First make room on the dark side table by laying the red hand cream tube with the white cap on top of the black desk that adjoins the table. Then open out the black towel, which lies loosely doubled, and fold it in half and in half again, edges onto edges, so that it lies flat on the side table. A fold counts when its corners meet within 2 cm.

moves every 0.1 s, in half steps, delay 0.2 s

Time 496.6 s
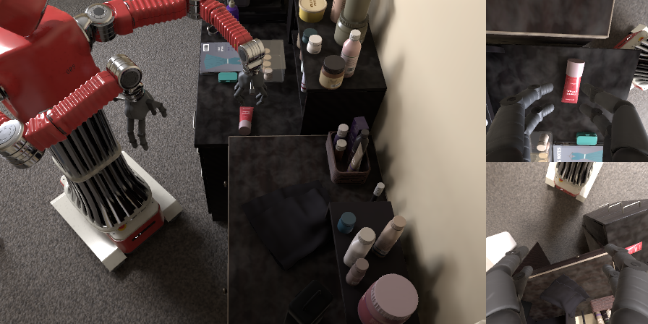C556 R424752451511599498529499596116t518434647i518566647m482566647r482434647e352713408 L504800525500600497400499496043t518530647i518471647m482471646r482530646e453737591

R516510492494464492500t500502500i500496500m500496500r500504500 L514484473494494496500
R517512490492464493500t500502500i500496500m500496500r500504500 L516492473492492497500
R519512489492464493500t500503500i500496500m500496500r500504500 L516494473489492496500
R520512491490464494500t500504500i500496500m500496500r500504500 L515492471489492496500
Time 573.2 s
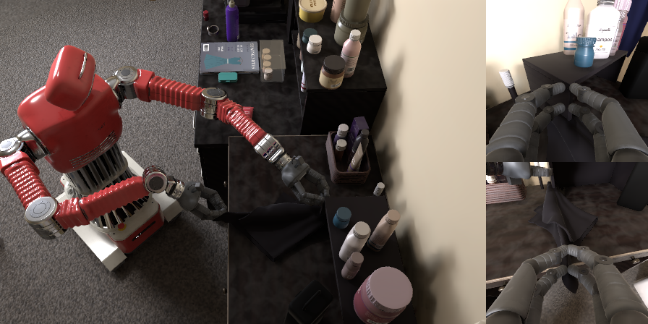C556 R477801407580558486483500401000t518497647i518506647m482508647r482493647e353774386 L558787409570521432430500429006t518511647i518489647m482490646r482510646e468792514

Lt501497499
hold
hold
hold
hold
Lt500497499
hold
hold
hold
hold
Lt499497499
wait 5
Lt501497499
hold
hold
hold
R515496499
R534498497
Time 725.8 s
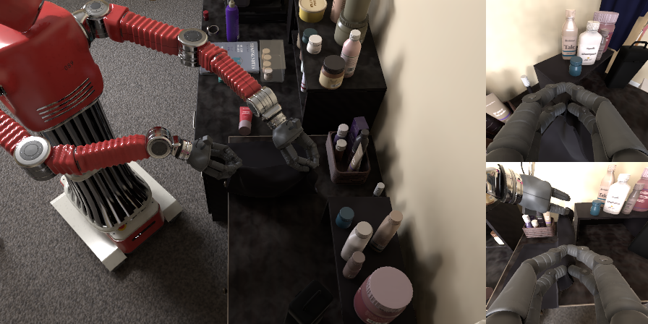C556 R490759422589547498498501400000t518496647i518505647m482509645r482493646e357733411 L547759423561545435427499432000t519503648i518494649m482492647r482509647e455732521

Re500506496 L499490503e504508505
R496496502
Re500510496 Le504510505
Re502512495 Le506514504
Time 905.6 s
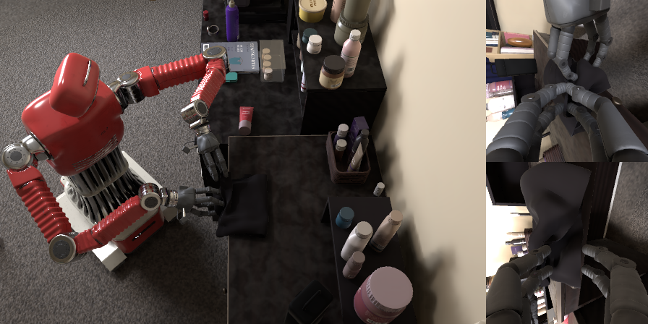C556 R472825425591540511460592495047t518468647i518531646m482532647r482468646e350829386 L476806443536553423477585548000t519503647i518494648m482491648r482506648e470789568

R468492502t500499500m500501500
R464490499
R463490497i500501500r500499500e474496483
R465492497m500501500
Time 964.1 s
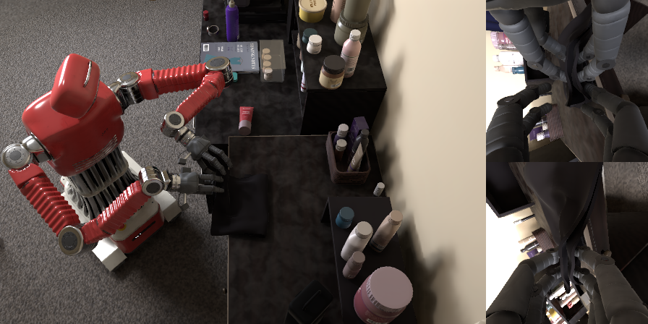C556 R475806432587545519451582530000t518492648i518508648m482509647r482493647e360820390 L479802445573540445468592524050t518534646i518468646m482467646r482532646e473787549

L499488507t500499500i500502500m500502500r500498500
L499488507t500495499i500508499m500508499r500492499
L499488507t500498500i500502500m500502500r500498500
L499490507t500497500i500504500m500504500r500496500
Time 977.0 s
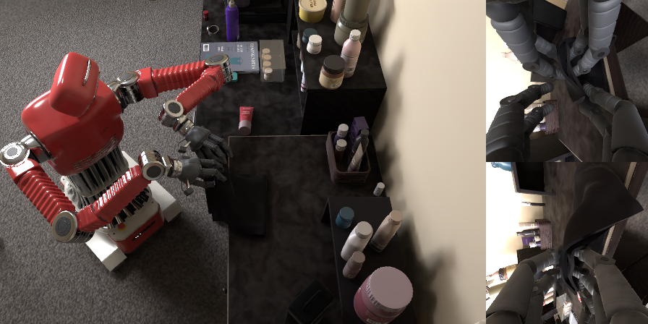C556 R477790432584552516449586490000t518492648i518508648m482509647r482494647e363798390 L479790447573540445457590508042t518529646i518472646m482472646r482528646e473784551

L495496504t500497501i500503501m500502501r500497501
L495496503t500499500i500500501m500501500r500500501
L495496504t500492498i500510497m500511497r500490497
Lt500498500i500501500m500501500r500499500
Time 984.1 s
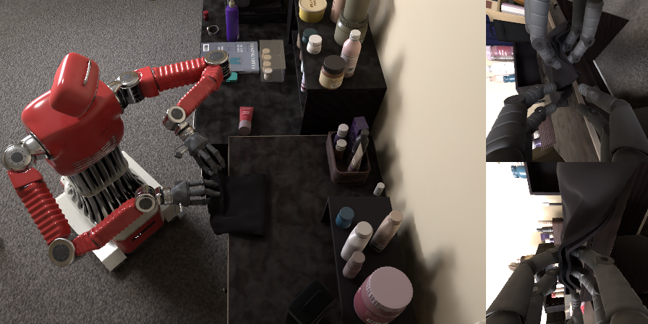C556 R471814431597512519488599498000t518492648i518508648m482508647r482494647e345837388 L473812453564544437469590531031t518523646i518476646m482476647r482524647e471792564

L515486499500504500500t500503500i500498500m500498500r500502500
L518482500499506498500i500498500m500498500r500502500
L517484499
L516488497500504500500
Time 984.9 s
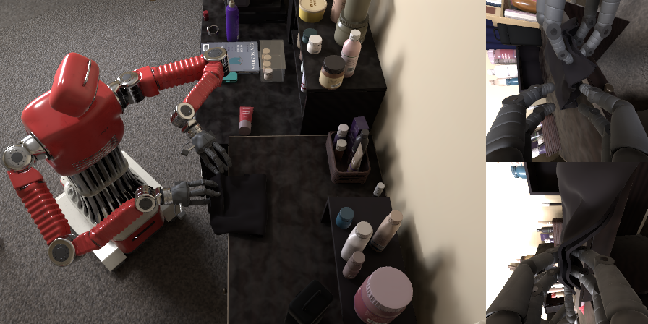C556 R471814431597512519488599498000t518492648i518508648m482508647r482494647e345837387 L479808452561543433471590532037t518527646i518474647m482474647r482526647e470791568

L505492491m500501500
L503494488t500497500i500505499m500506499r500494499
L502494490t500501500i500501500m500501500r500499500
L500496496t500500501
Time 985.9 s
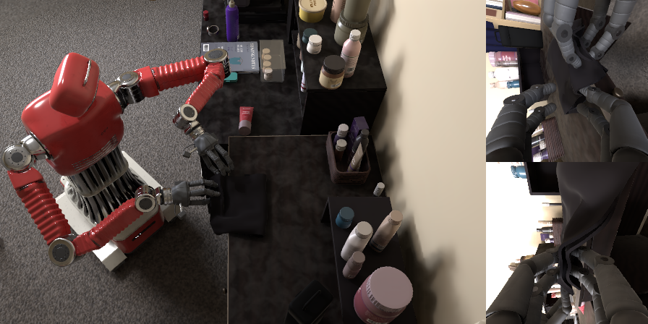C556 R471814431597512519488599498000t518492648i518508648m482508647r482494647e345837387 L481807448560543433471590533033t518525647i518475646m482475647r482525647e471791565

L497502504t500498500i500501500m500502500r500499500
L497502504t500497501i500503501m500503501r500497501
L497504504t500498501i500502501m500502501r500499501
L495504504t500494501i500506501r500495501
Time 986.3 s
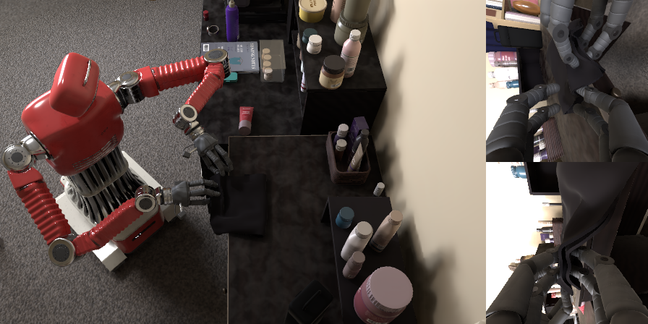C556 R471814431597512519488599498000t518492648i518508648m482508647r482494647e345837387 L481808448560543432471590533024t518520646i518481645m482481646r482519645e470791566

L495504504t500495500i500505500m500505500
L497502504t500495500i500505500m500504500r500496500
L499502503t500494500i500505500m500504501r500495500
Li500505500m500505500r500495500
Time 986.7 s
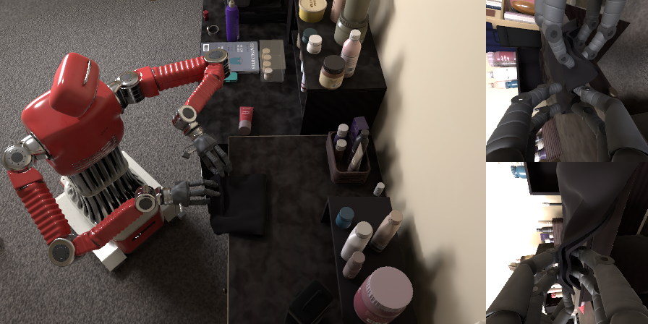C556 R471814431597512519488599498000t518492648i518508648m482508647r482494647e345837387 L480809449560543433471590533014t518515647i518485647m482484646r482516647e470792566

Lt500495500i500505500m500505500r500495500
Lt500494500i500505500m500506500r500495500
Lt500494500i500505500m500505500r500494500
Lt500494500i500506500m500505500r500495500
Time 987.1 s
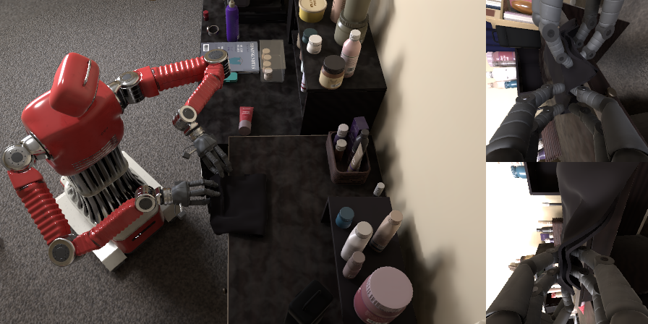C556 R471814431597512519488599498000t518492648i518508648m482508647r482494647e345837387 L480810449560543432471590533003t518509647i518490647m482490647r482510647e470792566

Lt500492499i500507499m500506500r500494500
Lt500496498i500504498m500506499r500494499
Lt500494497i500507497
Lt500484492i500522490m500518491r500482491
Lt500475486i500533481m500529481r500470481
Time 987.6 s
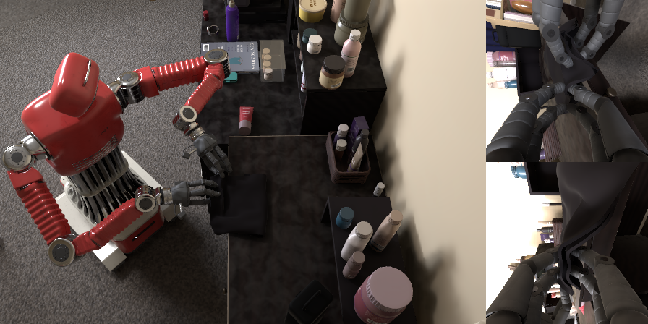C556 R471814431597512519488599498000t518492648i518508648m482508647r482494647e345837387 L480810449560543433471590533001t518507649i518490649m482494648r482506648e470792566

Lt500471482i500540474m500536474r500464474
Lt500472483m500535475
hold
Lr500465476
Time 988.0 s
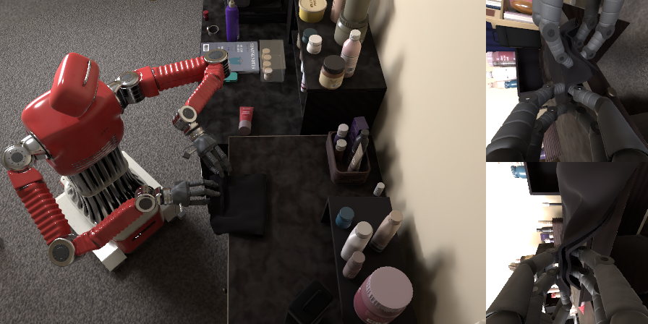C556 R471814431597512519488599498000t518492648i518508648m482508647r482494647e345837387 L480810449560543433471590533000t518505647i518491648m482495647r482505647e470792566

hold
hold
hold
hold
R498494501t500527484i500464476m500465478r500535477
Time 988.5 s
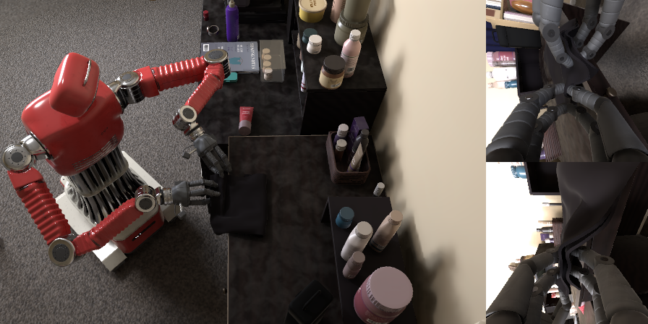C556 R471814431597512519488599498000t518492648i518508648m482508647r482494647e345837387 L480810449560543433471590533000t518503647i518493647m482495647r482505647e470792566

R498490501t500519490i500474486m500475487r500524486
R498486501t500504496i500493495m500493496r500505496
R499486503t500501499i500499499m500499499r500499499
R501488502t500498499i500503499m500503500r500496499
R501490502t500495499i500507499m500506499r500493499
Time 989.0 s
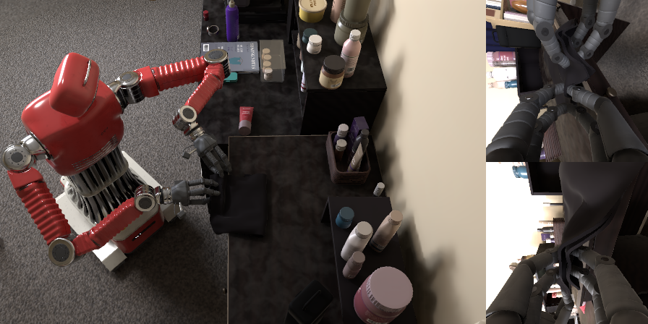C556 R471812431597512519488599498002t518490647i518509647m482509647r482491647e346837387 L480810449560543433471590533000t518503647i518493647m482495647r482505647e470792566

Rt500490499i500510498m500510499r500490499
R498494501t500490499i500511499m500511499r500489499
Rt500494500i500506500m500506500r500494500 L502496499
L506498499
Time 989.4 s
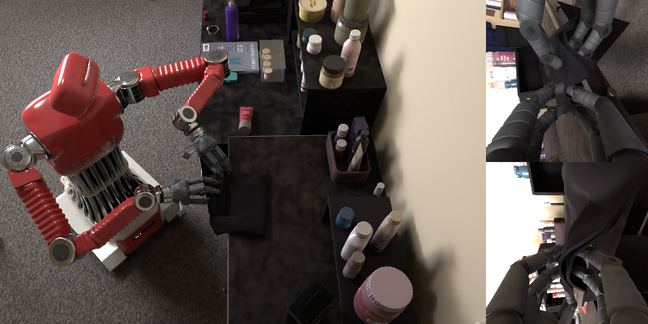C556 R472811432597512519488599498017t518483646i518516646m482516646r482484646e346836387 L480810449560543433471590533000t518503647i518493647m482495647r482505647e470792566

Rt500501501r500501501 L506498499
L506496499
Rt500501500 L505496497
L505496497
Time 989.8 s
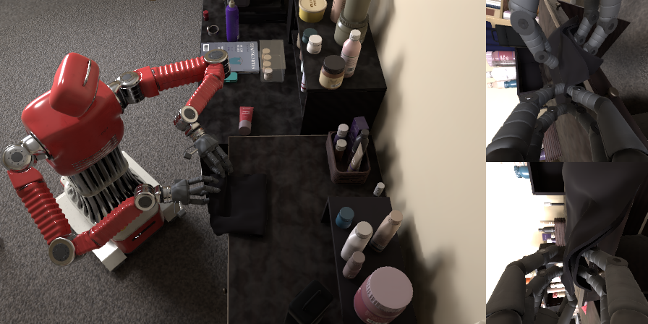C556 R472811431597512519488599498025t518480647i518521646m482520646r482479647e346836387 L481810449560544433471590533000t518503647i518493647m482495647r482505647e470792566

hold
hold
hold
L500498500500496500500
L499498498500492500500
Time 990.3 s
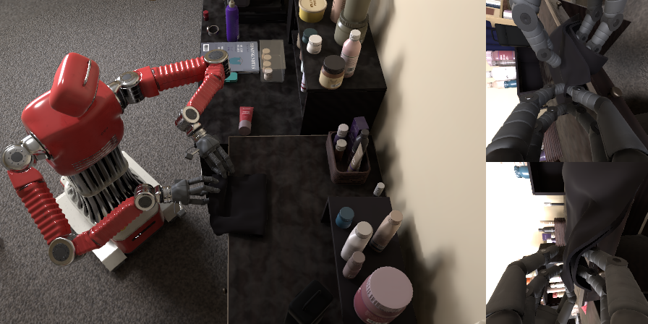C556 R472811431597512519488599498024t518480646i518521646m482520646r482480647e346836387 L482810448560544433471590533000t518503647i518493647m482495647r482505647e470792566

L498498496500490500500
L496496497500490500500
L499496498500492500500
L499496498499492498500
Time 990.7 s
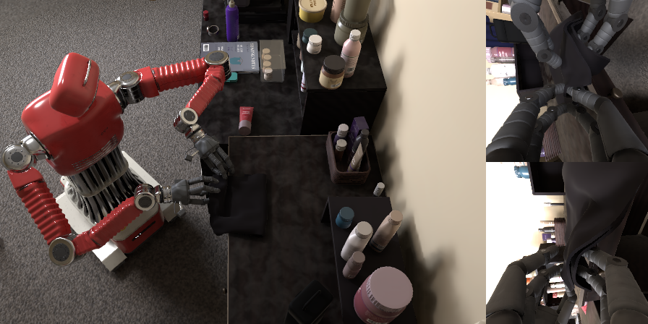C556 R472811431597512519488599498024t518480646i518521646m482520646r482480647e346836387 L483810448563544435470590531000t518503647i518493647m482495647r482505647e471792563

hold
L498496501500498500500
hold
hold
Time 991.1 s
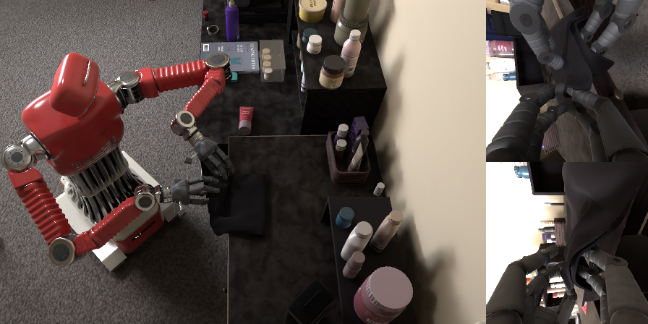C556 R472811431597512519488599498024t518480646i518521646m482520646r482480647e346836387 L483810447566543439469590530000t518503647i518493647m482495647r482505647e472792560

R499498503
R498498505
R499498507
Rt500501500r500502499
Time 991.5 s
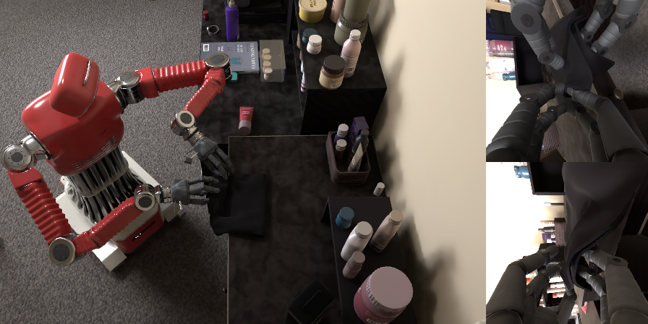C556 R472811432597512519488599498024t518480646i518521646m482520646r482480647e346836387 L483810447566543439468590530000t518503647i518493647m482495647r482505647e472792560

R500500504i500499500r500501499
R499502503t500505498i500494498m500494498r500508497
R499502503t500501500i500500501m500500501r500501500
R498502501t500504501i500497501m500497501r500503501
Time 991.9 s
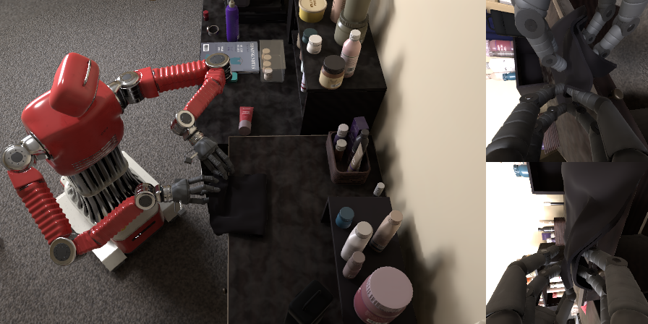C556 R472812433597512519488599498023t518481646i518520646m482520646r482482646e347837388 L483810447566543439468590530000t518503647i518493647m482495647r482505647e472792560

R498502501t500502501i500498501m500498501r500501501
R496502502t500504500i500495500m500495500r500503501
R496502502t500505500i500495500m500495500r500504500
R498502501t500505500i500495500m500495500r500504500
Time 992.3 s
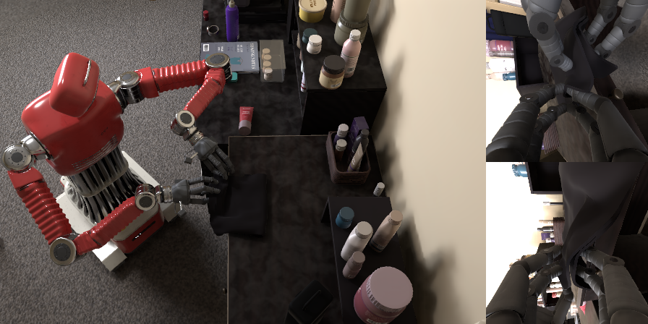C556 R472813433597512519488599498016t518485647i518517647m482517647r482485646e346837388 L483810447566543439468590530000t518503647i518493647m482495647r482505647e472792560

Rt500505500i500495500m500495500r500505500
Rt500505500i500495500m500495500r500505500
Rt500505500i500494500m500495500r500505500
Rt500506500i500494500m500494500r500506500
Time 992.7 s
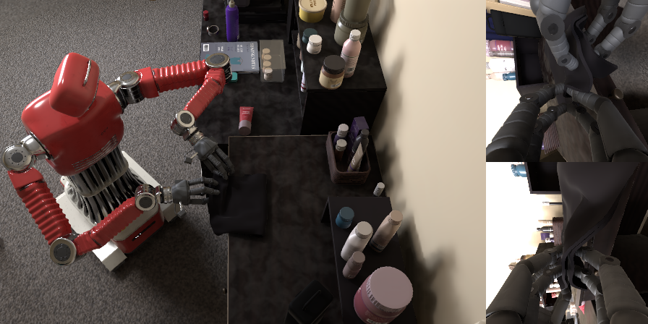C556 R471814433597512519488599498006t518490647i518512647m482512647r482489647e346838388 L483810447566543439468590530000t518503647i518493647m482495647r482505647e472792560

Rt500507499i500492499m500493499r500507499
Rt500503499i500496499m500492499r500508499
Rt500506498i500493498m500494498r500506498
Rt500515492i500479490m500480490r500520490
Rt500525487i500467481m500468481r500532481
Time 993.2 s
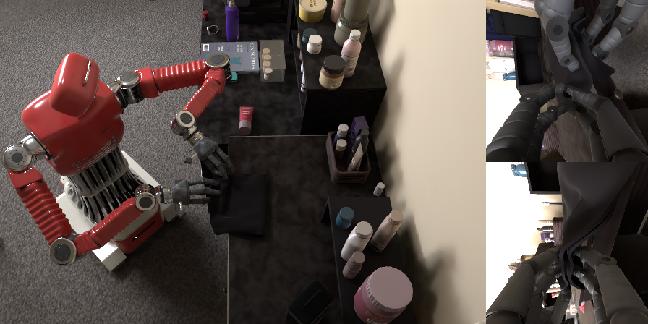C556 R471814433597512519488599498002t518492648i518511648m482510648r482491648e346838388 L483810447566543439468590530000t518503647i518493647m482495647r482505647e472792560

Rt500530482i500460474m500461474r500539474
Rt500529483
Ri500461475m500462475
hold
Rr500537475
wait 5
L500494500t500478487i500533480m500530480r500469480
L499492498t500487493i500521489m500519490r500481490
L501490497t500502499i500504498m500501498r500499498
L502488499t500502500i500502500m500499500r500501500
L502490499t501505500i500500499m500497500r500503500
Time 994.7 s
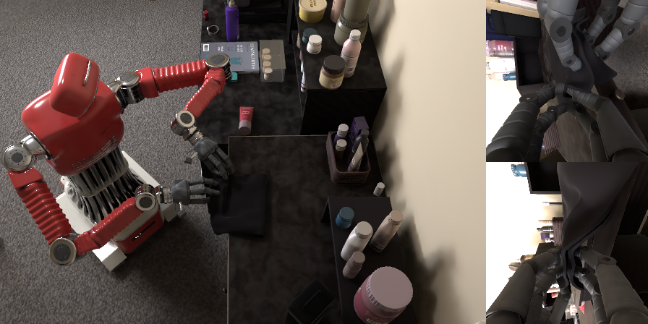C556 R471814433597512519488599498001t518493648i518510648m482509648r482492648e346838388 L483809447566543439468590530000t518504647i518492647m482495647r482505647e472792559

L500492500t501501499i500502498m500499500r500501500
L497494508t501504499i500499498m500497500r500504500
L492496515t500501499i500501499m500499500r500501500
R498496501 L491496518500502500500t500504499i500497499m500496500r500504500
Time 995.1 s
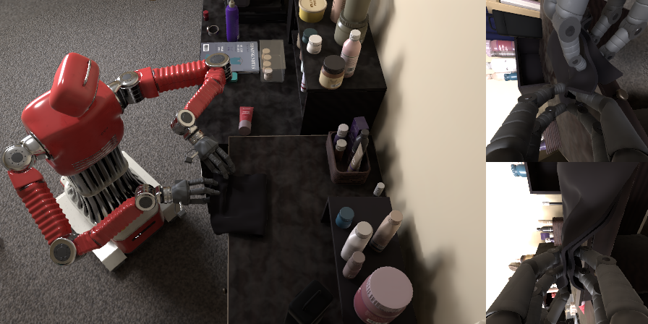C556 R471814433597512519488599498001t518494648i518510648m482509648r482492648e346838388 L483808447566543439468590530002t519509647i518491647m482492647r482508647e472791559

L490496516t500501500i500498500m500498500r500502500
L491496518500502500500t500504500i500495500m500495499r500505499
L490496516t500501501i500497501m500497500r500503500
R500492500499500503500 L488498512499500498500t500504501i500495501m500494500r500505500
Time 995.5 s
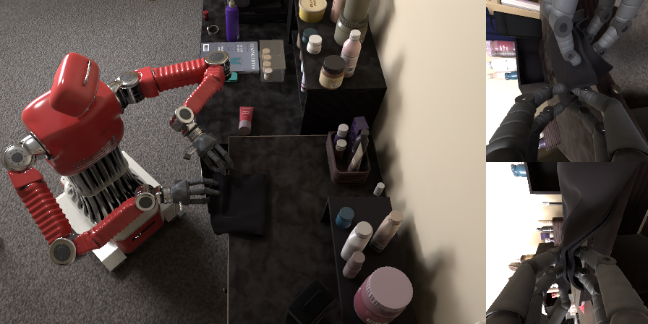C556 R471814433597512519488599498001t518494648i518510648m482509648r482492648e346838388 L481807450566543438469590530007t519512646i518489646m482489647r482511647e471791562

R500486500498500505500 L486502509t500501500i500498500m500498500r500502500
R500484500499500507500 L487506506497498499500t500505500i500495500m500495500r500505500
R503486501499500507500 L486506504496498497500t500501500i500499500m500499500r500501500
R503486501498500505500 L486504502t500504500i500496500m500496500r500504500
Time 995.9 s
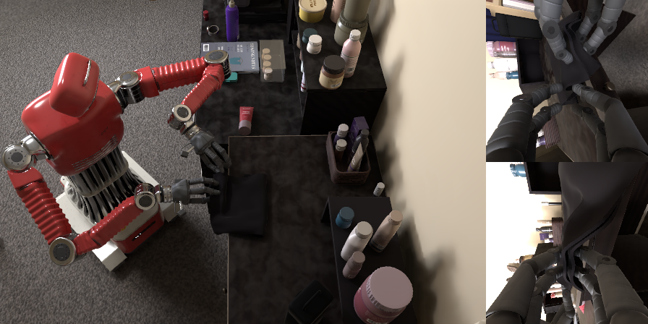C556 R471812432597514519486599497001t518494648i518510648m482510648r482492648e347836388 L479808453566542438469591529014t519515647i518485647m482485647r482515647e471792564

R501484502498500505500 L484504503497498499500t500501500i500498500m500499500r500501500
R501484502499500507500 L485506501496498497500t500504500i500495500m500495500r500505500
R503482501499500507500 L488510497498496496500t500501500i500499500m500499500r500501500
R502486499499500507500 L487510495498496496500t500504500i500496500m500496500r500504500
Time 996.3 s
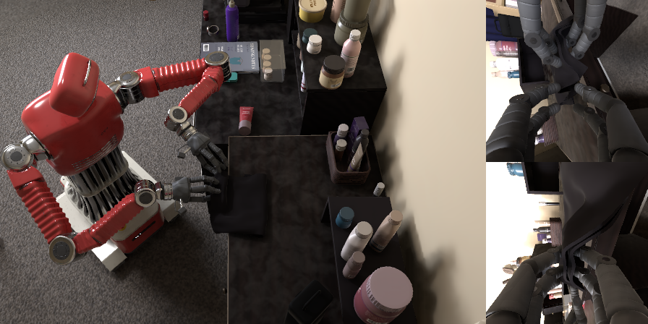C556 R472810432596519519481598496001t518494648i518510648m482510648r482492648e349832386 L476810453568540438470592527021t519519647i518482647m482482647r482518647e471793563

R500484500e506476493 L484508494496496497500t500506500i500494500m500494500r500506500
R498490501499500503500 L490504498t500509500i500490500m500490500r500510500
L496498500499498498500t500511500i500489500m500489500r500512500
L498496501
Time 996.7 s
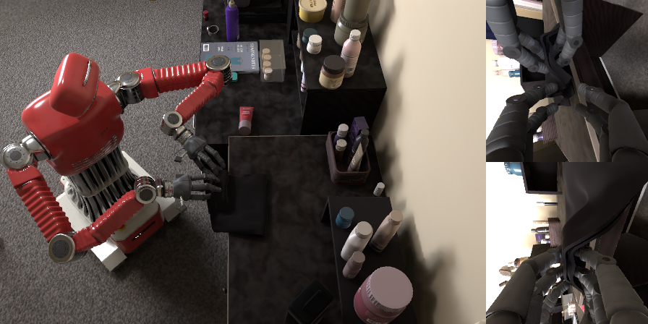C556 R473807432595523519477597496001t518494648i518510648m482510648r482492647e350826385 L473812452570537439472593524031t519524647i518477647m482477647r482523647e472794559

Lm500495500r500505500
hold
hold
hold
hold
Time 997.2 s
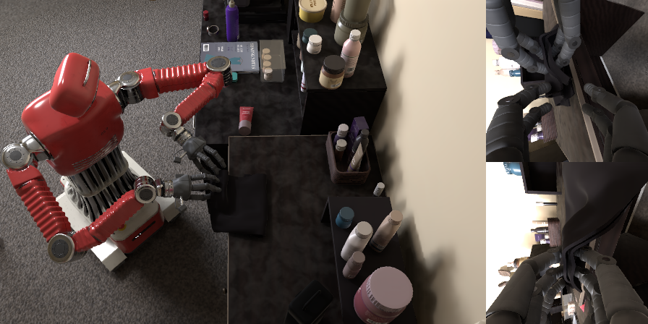C556 R473808432595524519477597496001t518494648i518510648m482510648r482492647e350826385 L473812452571537440472593524050t519533647i518467647m482467647r482533647e473794558

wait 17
L502492495499500498500
L503488488496498497500t500501500i500498500m500498500r500502500
L504486485496498497500t500504500i500495500m500495500r500505500
L505486487498498496500e501490484
L506488488498498496500
L508490489496498497500
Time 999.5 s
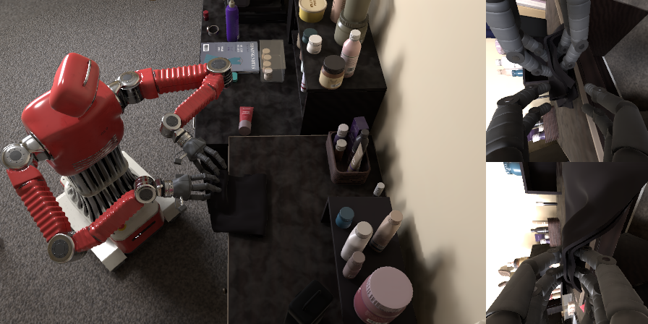C556 R473808432595524519477597496001t518494648i518510648m482510648r482492647e350826385 L474811450572535440473594522052t519534647i518466647m482466647r482534647e473794555

L510494489
L507492488499498498500t500498500i500502500m500502500r500498500
L502490495t500496499i500505499m500505499r500495499
L500490500t500498500i500501500m500501500r500499500
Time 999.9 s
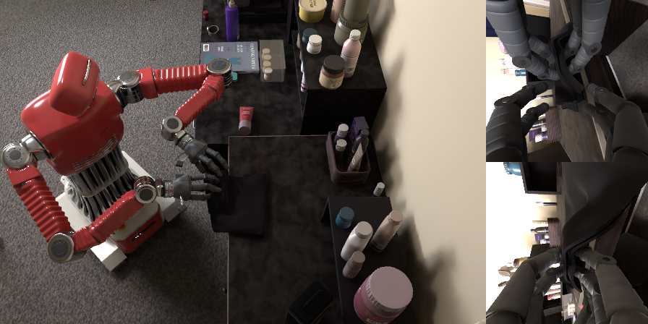C556 R473808432595524519476597496001t518494648i518510648m482510648r482492647e350825385 L476809447573533440475595521058t519537647i518463647m482463647r482537647e473793553

L499490503i500501500m500501500r500499500
L496490502t500494499i500508499m500508499r500492499
L497490504t500499500i500501500m500501500r500499500
L496492506t500496500i500504500m500504500r500496500
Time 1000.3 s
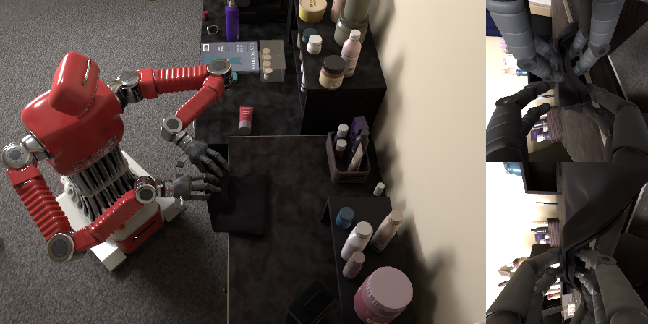C556 R472807432595524519477597496001t518494648i518510648m482510648r482492647e350825385 L477808446574532441475595520053t519535647i518465646m482465646r482535647e473793552

L496492506t500496501i500504501m500504501r500496501
L498492505
Lt500498500i500502500m500502500r500497500
L499496503t500493498i500510497m500510497r500490497
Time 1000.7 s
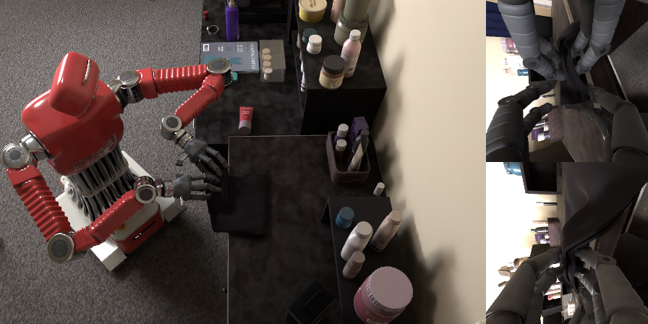C556 R473807432595524519477597496001t518494648i518510648m482510648r482492647e350825385 L476806447574532441475595520045t519530647i518469646m482469646r482531647e473792552

Lt500499500i500501500m500501500r500499500
hold
hold
hold
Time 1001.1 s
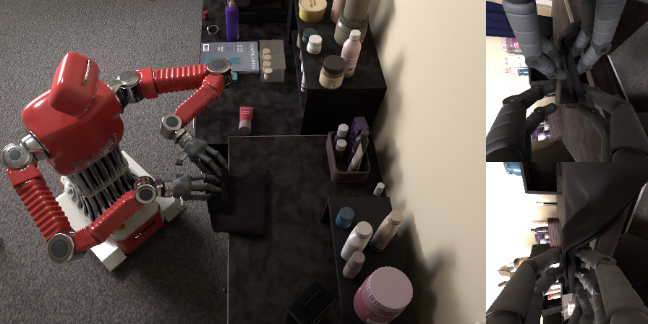C556 R473808432595524519477597496001t518494648i518510648m482510648r482492647e350825385 L476806447574532441475595520031t519524646i518477645m482477645r482523645e473792553

hold
L497500504494496505500t500499500i500501500m500501500r500498500
L498504505487490510500t500494498i500508498m500508498r500492498
L498506505484488512500t500498500i500502500m500502500r500498500
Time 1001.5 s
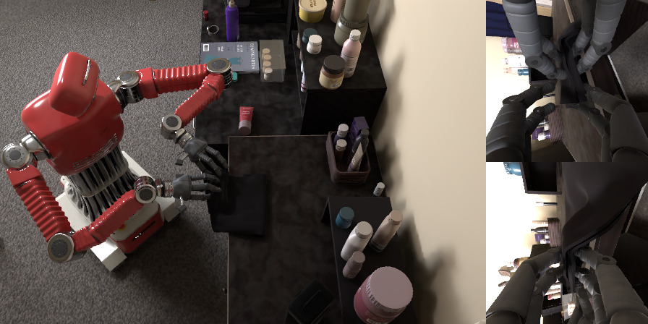C556 R473808432595524519477597496001t518494648i518510648m482510648r482492647e350825385 L476806447574532441475595520037t519526647i518474647m482474647r482526647e473792553

L495506504485490511500t500496500i500504500m500504500r500496500
L495502504492494506500t500497501i500503501m500503501r500497501
L496502502496498502500t500495500i500504500m500504500r500496500
L496502502t500495500i500505500m500505500r500495500
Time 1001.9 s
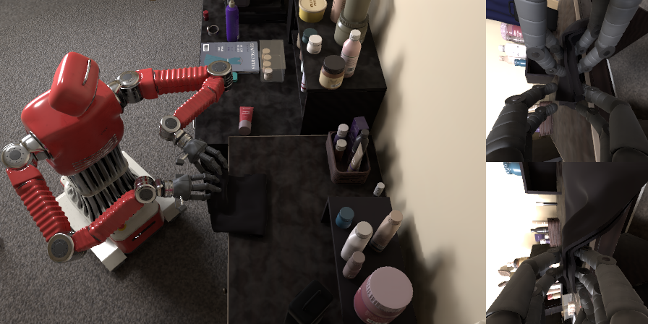C556 R473808432595524519477597496001t518494648i518510648m482510648r482492647e350825385 L476808448576532443466594507029t519523647i518478646m482478646r482522647e473794551

L495504503t500495500i500505500m500505500r500495500
L495502503t500495500i500505500m500505500r500495500
L496502502t500495500i500505500m500505500r500495500
Lt500495500i500505500m500505500r500495500
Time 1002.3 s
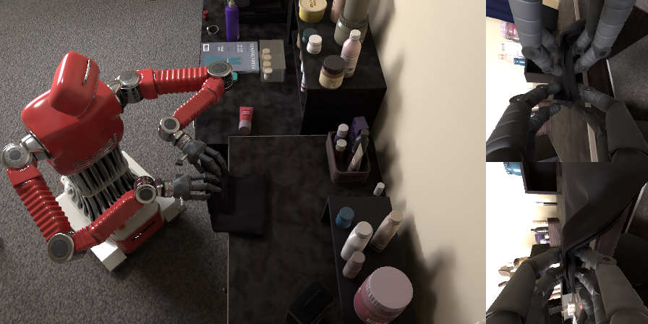C556 R472807432595524519477597496001t518494648i518510648m482510648r482492647e350825385 L475809448576532443465594506017t519517647i518483647m482483647r482517647e474795551

L496500502t500495500i500505500m500505500r500495500
Lt500495500i500505500m500505500r500495500
Lt500494500i500506500m500505500r500495500
Lt500494499i500507499m500505500r500495500
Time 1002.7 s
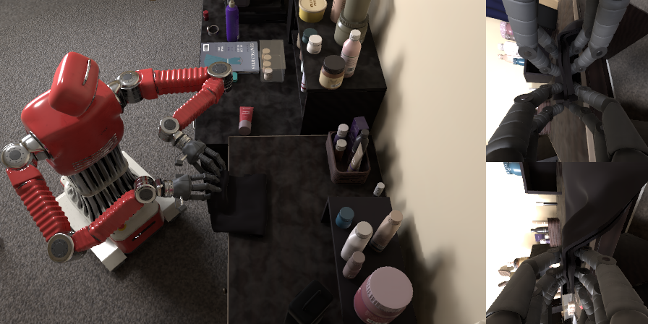C556 R473808432595524519477597496001t518494648i518510648m482510648r482492647e350825385 L475810449576532443465594506008t519511647i518487647m482489647r482511647e474795551

Lt500493499i500508499m500505500r500495500
Li500504499m500505500r500494500
Lt500497498i500504498m500506499r500494499
Lt500495498i500507497
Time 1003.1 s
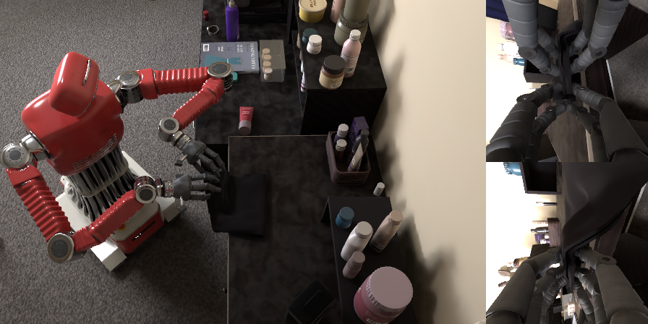C556 R473808432595524518476597495001t518494648i518510648m482510648r482492647e350825385 L475810449576532443465594506005t519509648i518488649m482493647r482507647e474795551

Lt500486493i500522490m500517491r500483491
Lt500477488i500533482m500529482r500471482
Lt499472483i500540474m500536474r500464474
Li500540475m500535476r500465475
Li500539475
Lt500473484
R501494502t500526484i500463476m500463476r500535477
R501492502t500516491i500474486m500475486r500523487
R502490499t500505496i500489495m500489495r500509496
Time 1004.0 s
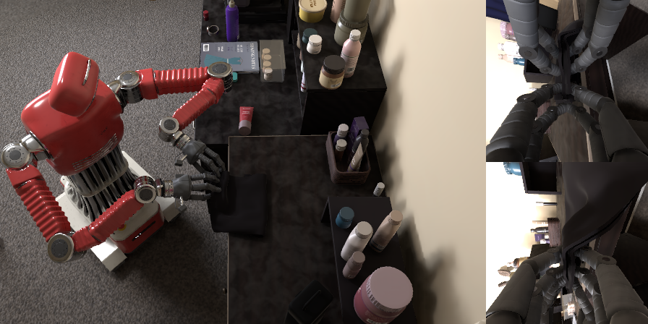C556 R473808432595524519476597495001t518494648i518510648m482510648r482492647e350825385 L475810449576532443465594506002t519507647i518489648m482495647r482504647e474795551

R502488499t500496499i500501499m500501499r500497500
R501488502t500500499i500498499m500497498r500500499
R501488502t500497499i500501499m500499498r500497499
R497490499t501499499i500499499m500496498
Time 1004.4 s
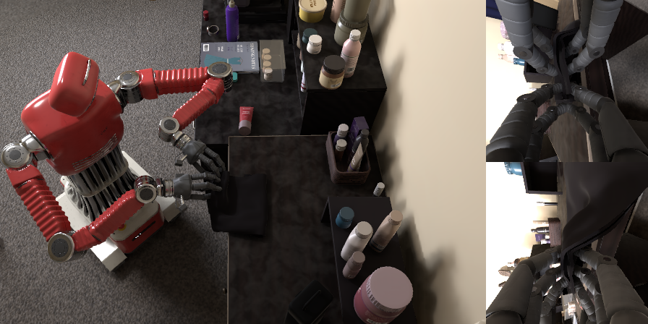C556 R473806432595524519476597495005t518490647i518511647m482513648r482491648e351824385 L475810449576532443465594506002t519506647i518489648m482495647r482504647e474795551

R486496498501500497500t501496498i500503498m500499497r500495498
R476504496502500495500t501498499i500501499m500496497r500497499
R471506496502500495500t500495499i500505499m500500497r500495500
R471508494500500496500t500497501i500504500r500497501 L501498502502500499500
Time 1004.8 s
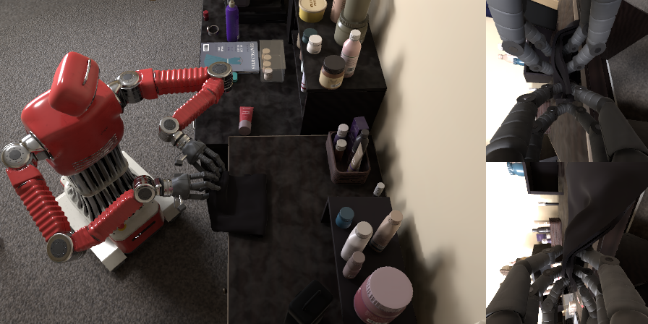C556 R471806432596523519478597496009t519487646i518512646m482514647r482487646e350824385 L475810449576532443465594506001t519506647i518489648m482495647r482504647e474795551

R468510484500500496500t499495501i500507500m500506500r500494501 L500500504504502498500
R466512474500500496500i500504501m500506502r500496501 L499502507508502498500
R465512472500500496500t500494500i500506501m500508502r500494500 L499502507508502498500
R468516471501500497500t500498500i500502500m500504501r500497500 L499502507508502498500
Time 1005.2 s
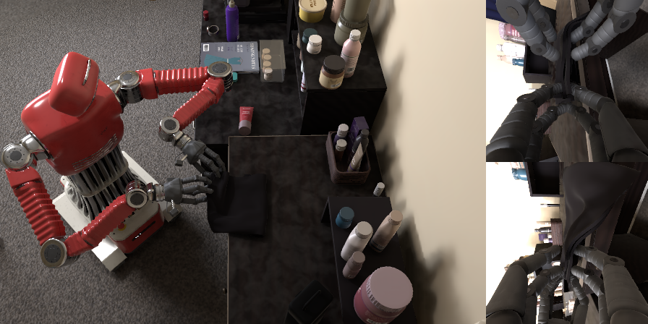C556 R465808429596519519481598496019t519482646i518518646m482516645r482483647e343829383 L475811449576533443466594509001t519507647i518489648m482495647r482504647e474795551

R481518469503502496500t500495500i500505500m500506501r500495500 L499502507508504498500
R491518467t500499500i500502500m500502500r500498500 L501502506508504498500
R494520465500502496500t500495500i500505500m500505500r500495500e473508489 L502502508508502498500
R493518461500504496500t500498500i500502500m500502500r500498500 L499502507508502498500
